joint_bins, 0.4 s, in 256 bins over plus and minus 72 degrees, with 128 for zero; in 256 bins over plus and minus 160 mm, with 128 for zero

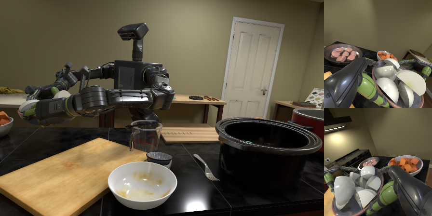R joints 79 18 -82 97 27 -48 125, 563 139 127, 16 82 -54, 99 -15 6, 96, tips 14 -15 122, 24 103 124, 6 108 125, -10 40 66, -21 39 59. L joints 75 51 -65 52 138 -70 -10, 599 291 129, -22 -82 -54, -96 29 -6, 96, tips 13 15 122, 24 -106 124, 6 -108 125, -9 -40 66, -21 -39 60. Torso joints 473. Base. Camera 794 992 325, -70 -68 -22, -71 70 8

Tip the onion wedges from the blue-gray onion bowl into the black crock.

131 147 131 142 139 138 124 234 129 130 128 128 124 129 128 127 128 128 128 128 128 128 128 127 138 128 162 125 150 152 245 128 131 127 128 128 128 128 129 128 128 128 128 128 128 128 128 128 128 128
